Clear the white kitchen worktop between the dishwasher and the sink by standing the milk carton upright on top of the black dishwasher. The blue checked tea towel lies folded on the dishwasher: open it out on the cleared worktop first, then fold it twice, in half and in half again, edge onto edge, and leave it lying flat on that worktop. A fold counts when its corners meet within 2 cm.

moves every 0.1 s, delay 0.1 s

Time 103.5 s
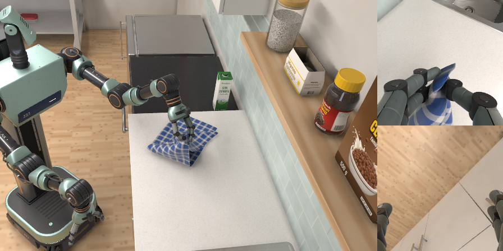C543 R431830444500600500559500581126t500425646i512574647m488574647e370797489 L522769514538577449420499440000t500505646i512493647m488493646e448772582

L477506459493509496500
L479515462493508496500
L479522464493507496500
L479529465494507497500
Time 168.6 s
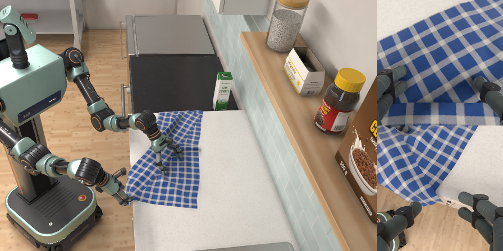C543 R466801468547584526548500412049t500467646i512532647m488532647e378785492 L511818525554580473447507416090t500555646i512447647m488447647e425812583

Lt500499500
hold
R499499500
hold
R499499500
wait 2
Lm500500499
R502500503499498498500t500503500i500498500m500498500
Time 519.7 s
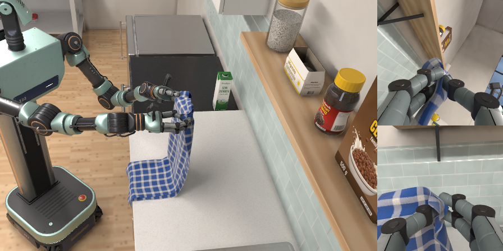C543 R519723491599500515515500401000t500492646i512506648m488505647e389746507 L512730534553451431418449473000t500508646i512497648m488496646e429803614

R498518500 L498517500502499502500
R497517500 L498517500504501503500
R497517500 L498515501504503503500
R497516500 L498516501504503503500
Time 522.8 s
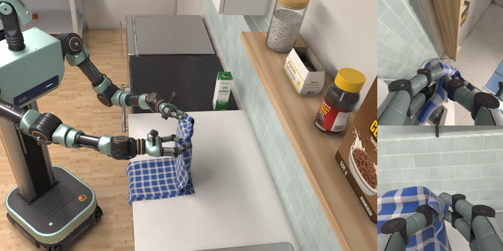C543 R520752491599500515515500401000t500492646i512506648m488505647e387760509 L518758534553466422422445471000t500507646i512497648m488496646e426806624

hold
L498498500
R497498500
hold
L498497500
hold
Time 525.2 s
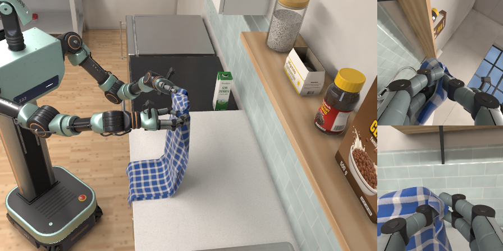C543 R515716490598500521521500402000t500492646i512506648m488505647e388747505 L508722534541458419417447485000t500507646i512497648m488496646e436798620

R484466498500496502500 L483467498493501496500
R481468498499496503500 L481470498493500496500
R479470498498496505500 L480472498493499496500
R477472497498496507500 L478473497493498496500
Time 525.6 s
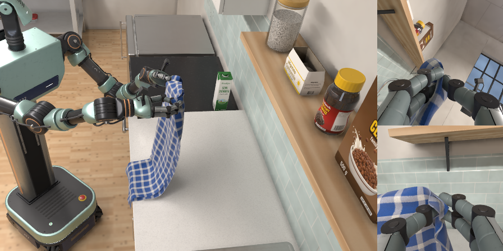C543 R508702490596504526526500404000t500492646i512506648m488505647e387739502 L501708533538447424414451491000t500507646i512497648m488496646e437796614

R477474497498496507500 L476475496493498496500
R475477496498496506500 L475478497494499497500
R474482497498495505500 L474482497495499497500
R474488497499494503500 L473488497
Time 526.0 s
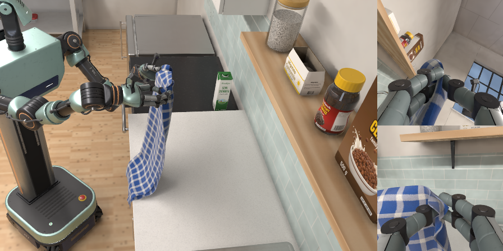C543 R498691488594515532532500405000t500492646i512506648m488505647e385730498 L492698532537438431411454494000t500507646i512497648m488496646e433797604

R473492497500494502500 L473493496498500499500
R475499496500495501500 L476499497
R479503497500495500500 L480503498
R488507499 L489506500
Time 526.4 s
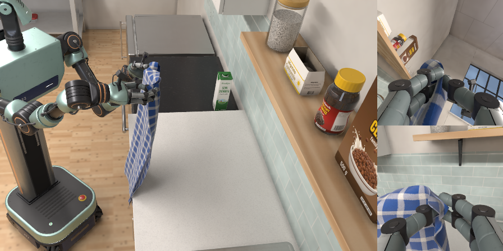C543 R488690487590517539540501408000t500492646i512506648m488505647e383732493 L481696530537436433411455494000t500507646i512497648m488496646e424799596

R498508502 L498508501
R509507504499501500500 L508507503
R517505505499503500500 L516505504
R520504506500504500500 L520503504
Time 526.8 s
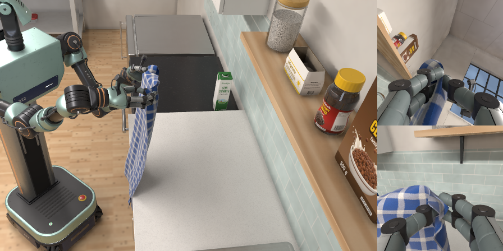C543 R489693487590518540540500409000t500492646i512506648m488505647e383735492 L482700530536436433411455495000t500507646i512497648m488496646e422802597

R521503505500505500500 L521502504
R521502505500505498500 L521502504500500501500
R521502504501506497500 L521502504499499502500
R521504504502509495500 L521504504497499504500
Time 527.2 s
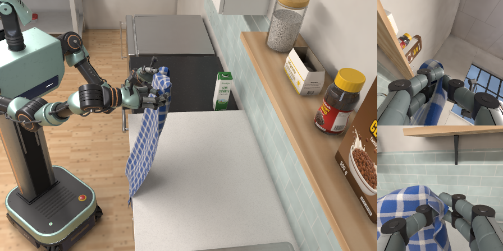C543 R499695489593516533534500406000t500492646i512506648m488505647e385731497 L492701531537436433411455495000t500507646i512497648m488496646e429799603

R520506505502510493500 L520505503496500506500
R518508505502509492500 L518505503496500506500
R515506504502509491500 L515505503496500506500
R510504503502507493500 L510504502497500505500
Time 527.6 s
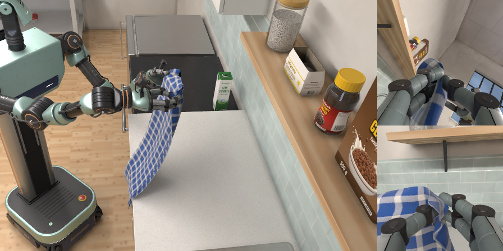C543 R509698490598506521521500402000t500492646i512506648m488505647e387734502 L502704533542436436415447497000t500507646i512497648m488496646e432798605

R505502502501505496500 L505501501498499503500
R500500501500503498500
L498499500
hold
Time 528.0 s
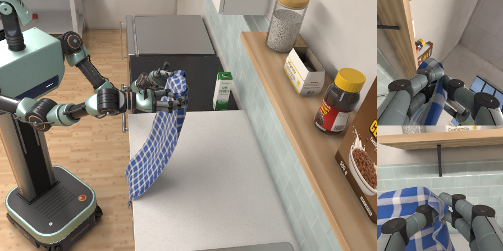C543 R512699491599500515515500401000t500492646i512506648m488505647e389739505 L505705533545436438417444498000t500507646i512497648m488496646e432798604

hold
hold
hold
hold
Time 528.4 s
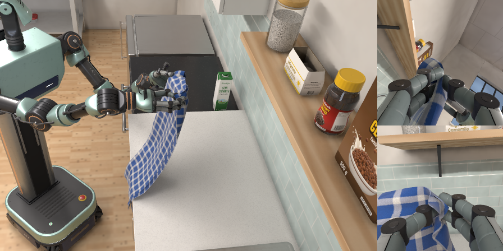C543 R512699491599500515515500401000t500492646i512506648m488505647e389739505 L505705533545436438417444498000t500507646i512497648m488496646e432798604

L497498501
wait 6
R499501500 L499501501501501501500
R501505500 L500504501502501502500
R502510501 L502509502504501503500
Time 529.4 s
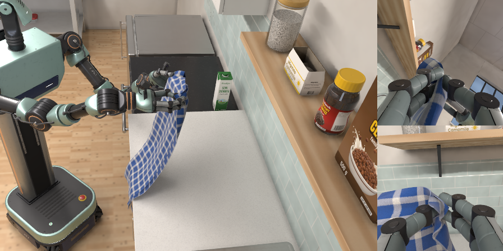C543 R512699491599500515515500401000t500492646i512506648m488505647e389739505 L505706533545436438418443498000t500507646i512497648m488496646e432798605

R503514501 L504513502505502504500
R505518501 L505516502506503504500
R506521501 L506520502506502504500
R505523500 L506522501505499504500
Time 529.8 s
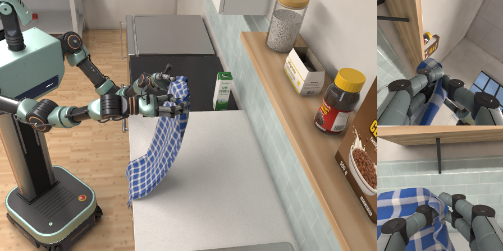C543 R514705491599500515515500401000t500492646i512506648m488505647e389741506 L507712533547444432421439496000t500507646i512497648m488496646e433798610

R504523500 L505522501504497503500
R502523499 L503522500503496502500
R501524500 L503524500502496501500
R501525500 L503524500502497502500
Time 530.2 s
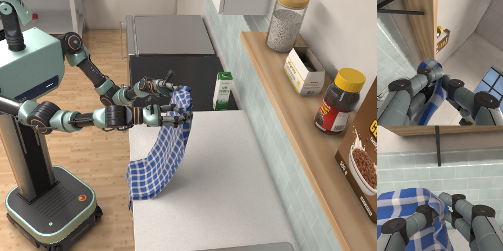C543 R518716491599500515515500401000t500492646i512506648m488505647e389744507 L511723534552450430424436489000t500508646i512497648m488496646e431801613

R501525500 L503525501503499503500
R500525500 L502524501505501504500
R499525500 L501524501507503504500
R498524500 L501523501506504504500
